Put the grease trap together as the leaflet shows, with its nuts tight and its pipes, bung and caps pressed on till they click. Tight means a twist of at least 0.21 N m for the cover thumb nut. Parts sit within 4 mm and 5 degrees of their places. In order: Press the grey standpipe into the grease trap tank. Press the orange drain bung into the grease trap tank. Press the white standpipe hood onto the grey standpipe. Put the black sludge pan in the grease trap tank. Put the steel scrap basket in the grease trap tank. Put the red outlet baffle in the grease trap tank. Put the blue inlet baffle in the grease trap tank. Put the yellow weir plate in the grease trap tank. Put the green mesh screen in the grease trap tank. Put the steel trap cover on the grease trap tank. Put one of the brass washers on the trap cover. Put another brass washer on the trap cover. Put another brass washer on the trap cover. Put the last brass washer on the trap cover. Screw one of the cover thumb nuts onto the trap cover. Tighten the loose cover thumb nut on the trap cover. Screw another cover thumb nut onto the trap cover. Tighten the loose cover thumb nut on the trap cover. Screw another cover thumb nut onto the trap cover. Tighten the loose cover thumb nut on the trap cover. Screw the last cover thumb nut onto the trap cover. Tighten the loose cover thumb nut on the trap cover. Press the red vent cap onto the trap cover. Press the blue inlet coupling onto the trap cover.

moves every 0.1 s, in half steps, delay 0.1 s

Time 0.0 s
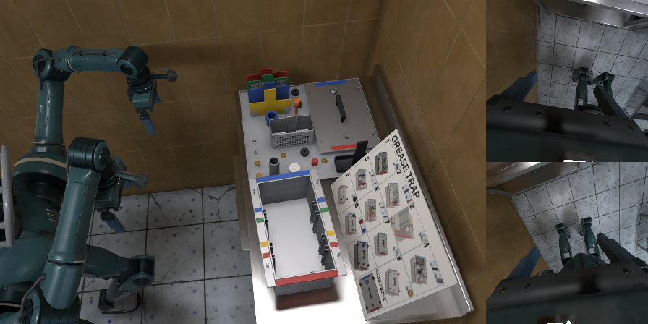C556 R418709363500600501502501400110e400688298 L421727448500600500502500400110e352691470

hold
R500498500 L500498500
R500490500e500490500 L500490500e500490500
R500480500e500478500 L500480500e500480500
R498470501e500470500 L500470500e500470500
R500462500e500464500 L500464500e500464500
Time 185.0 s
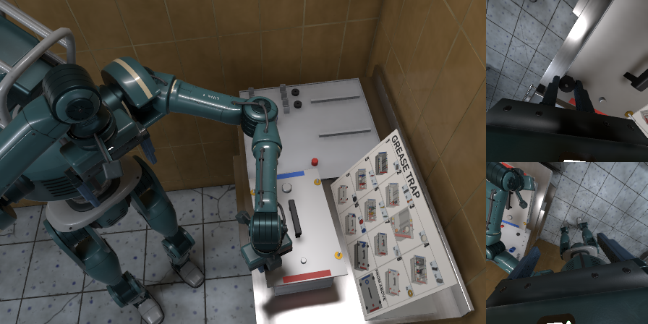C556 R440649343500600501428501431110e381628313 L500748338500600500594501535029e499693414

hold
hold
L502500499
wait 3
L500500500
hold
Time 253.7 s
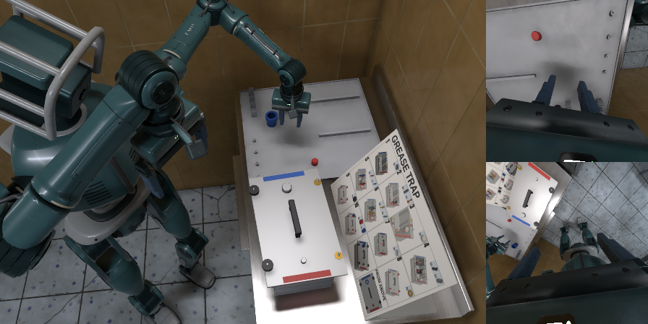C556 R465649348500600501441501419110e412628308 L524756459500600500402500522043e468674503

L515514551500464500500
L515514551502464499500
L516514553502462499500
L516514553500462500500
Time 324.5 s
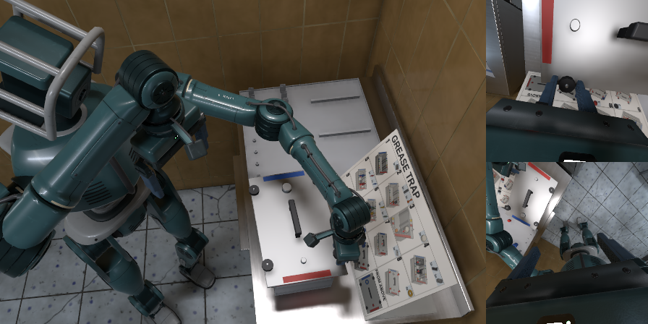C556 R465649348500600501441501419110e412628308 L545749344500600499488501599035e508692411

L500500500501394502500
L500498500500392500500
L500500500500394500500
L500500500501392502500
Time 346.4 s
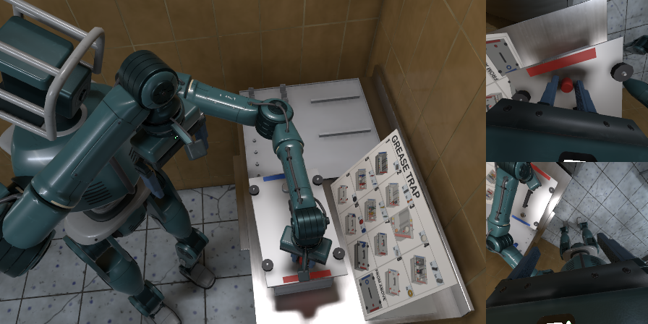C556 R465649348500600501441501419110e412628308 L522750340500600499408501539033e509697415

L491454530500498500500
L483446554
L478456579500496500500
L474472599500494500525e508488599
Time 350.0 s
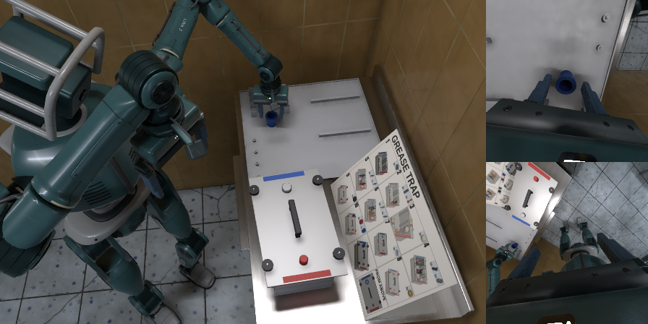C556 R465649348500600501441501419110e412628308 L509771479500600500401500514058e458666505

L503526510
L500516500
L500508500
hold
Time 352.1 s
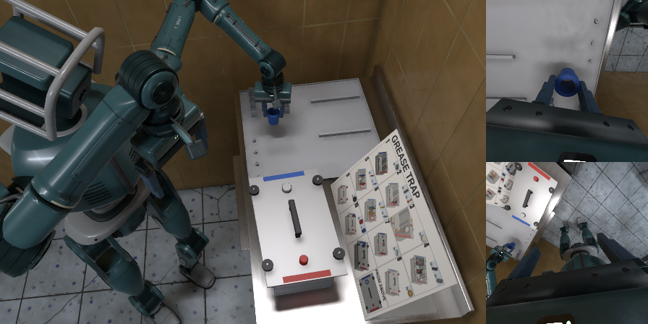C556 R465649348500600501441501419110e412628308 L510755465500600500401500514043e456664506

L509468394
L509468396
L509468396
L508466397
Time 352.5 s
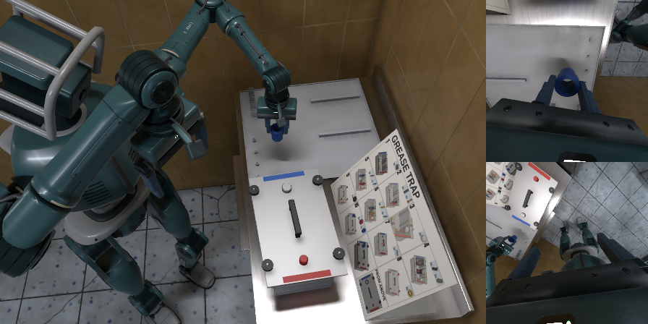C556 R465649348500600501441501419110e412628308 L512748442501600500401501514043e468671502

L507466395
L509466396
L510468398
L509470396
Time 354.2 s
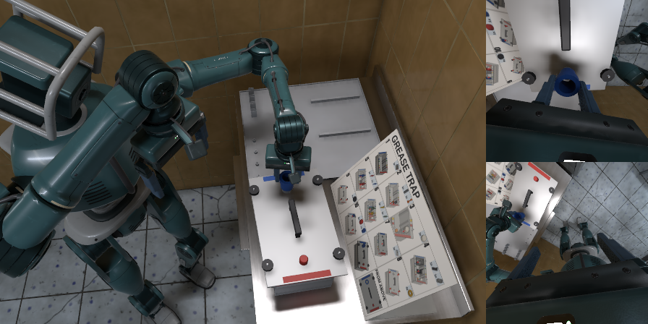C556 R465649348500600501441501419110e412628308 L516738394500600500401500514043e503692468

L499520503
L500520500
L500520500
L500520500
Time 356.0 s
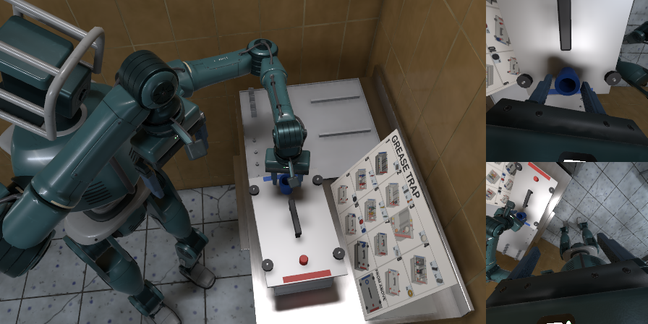C556 R465649348500600501441501419110e412628308 L516742395501600500401501514056e502693469

L485422506
L464418517
L446426526
L444438527
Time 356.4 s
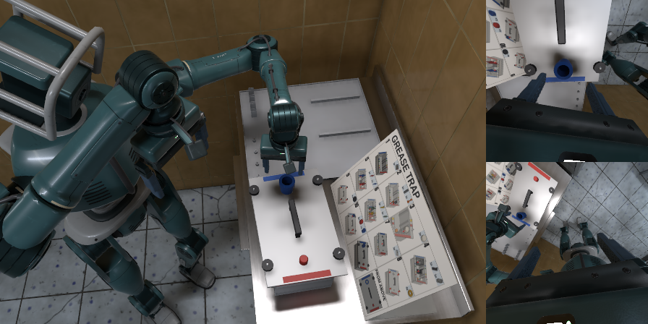C556 R466649348500600501441501419110e412628308 L512727396501600500401501514080e503689469

L451454523
L465470516
L480482510
L491490505
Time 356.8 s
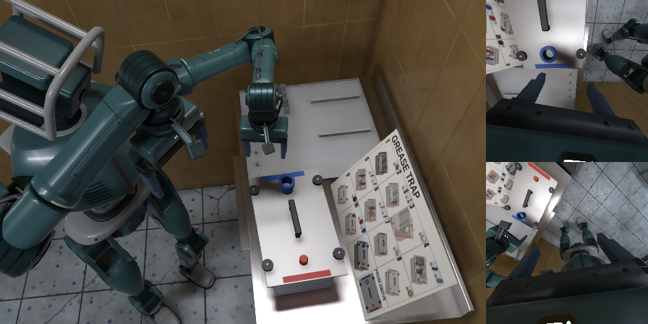C556 R465649348500600501441501419110e412628308 L502716401501600500401501514080e501685473

L495496503
hold
L500500500
hold
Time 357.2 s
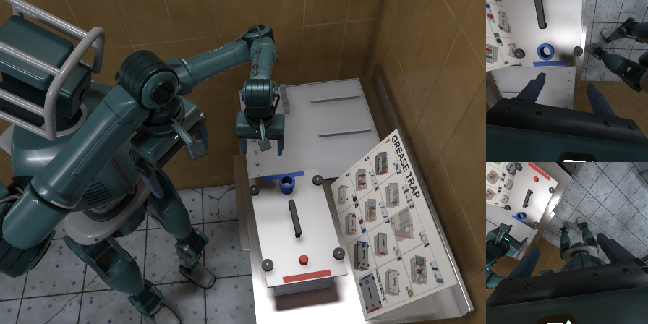C556 R465649348500600501441501419110e412628308 L500715402501600501401501514080e501685473

hold
hold
hold
hold
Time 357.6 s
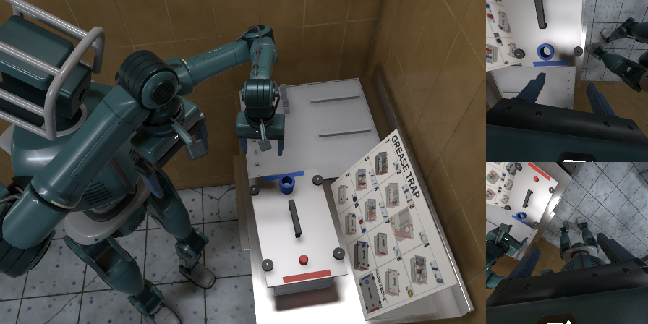C556 R465649348500600501441501419110e412628308 L500715402501600501401501514080e501685473

hold
hold
hold
hold
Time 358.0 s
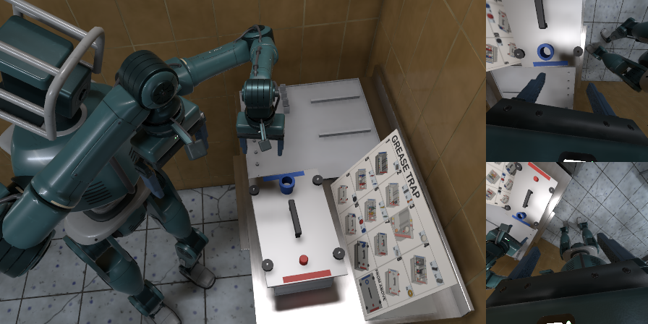C556 R465649348500600501441501419110e412628308 L500715402501600501401501514080e501685473

done
